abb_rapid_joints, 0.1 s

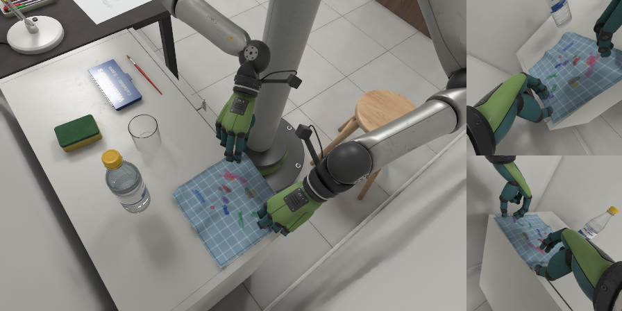R joints 54 -1 -96 90 2 -67 88, 449 227 40, 20 23 -95, 90 35 27, 36, tips 15 21 124, 24 72 125, 6 72 125, -10 40 66, -21 39 60. L joints 5 57 -15 100 56 -53 1, 500 395 27, -3 0 -100, -96 26 3, 24, tips 15 -27 125, 23 -66 125, 7 -66 125, -10 -40 66, -21 -39 59. Camera 749 451 684, -38 -31 -87, -71 70 6
T_ROB_R: MoveAbsJ [54.0,-1.3,-96.2,89.5,2.0,-67.0,87.9], vmax, fine, tool0;
T_ROB_R: g_MoveTo 36.3;
T_ROB_R: Set_thumb [15.0,21.1,124.4];
T_ROB_R: Set_index [23.5,72.5,125.4];
T_ROB_R: Set_middle [6.2,72.4,125.1];
T_ROB_R: Set_ring [-10.0,40.4,66.4];
T_ROB_R: Set_little [-21.0,38.8,59.8];
T_ROB_L: MoveAbsJ [5.5,56.6,-15.2,99.6,55.7,-52.7,1.5], vmax, fine, tool0;
T_ROB_L: g_MoveTo 24.5;
T_ROB_L: Set_thumb [14.7,-26.9,124.7];
T_ROB_L: Set_index [23.4,-66.3,125.1];
T_ROB_L: Set_middle [6.8,-66.4,124.9];
T_ROB_L: Set_ring [-9.8,-39.9,66.3];
T_ROB_L: Set_little [-21.4,-39.3,59.3];

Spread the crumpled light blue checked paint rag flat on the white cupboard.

T_ROB_R: MoveAbsJ [55.6,-1.3,-94.1,91.5,5.0,-69.7,85.9], vmax, fine, tool0;
T_ROB_R: g_MoveTo 45.1;
T_ROB_R: Set_thumb [15.0,16.1,124.3];
T_ROB_R: Set_index [23.5,77.5,125.4];
T_ROB_R: Set_middle [6.2,77.4,125.1];
T_ROB_R: Set_ring [-10.1,40.5,66.4];
T_ROB_R: Set_little [-20.6,38.6,59.8];
T_ROB_L: MoveAbsJ [7.1,57.8,-14.6,101.1,56.8,-55.2,2.5], vmax, fine, tool0;
T_ROB_L: g_MoveTo 37.1;
T_ROB_L: Set_thumb [14.7,-18.9,123.7];
T_ROB_L: Set_index [23.4,-74.3,125.1];
T_ROB_L: Set_middle [6.8,-74.4,124.9];
T_ROB_L: Set_ring [-9.8,-39.9,66.5];
T_ROB_L: Set_little [-21.2,-39.3,59.3];
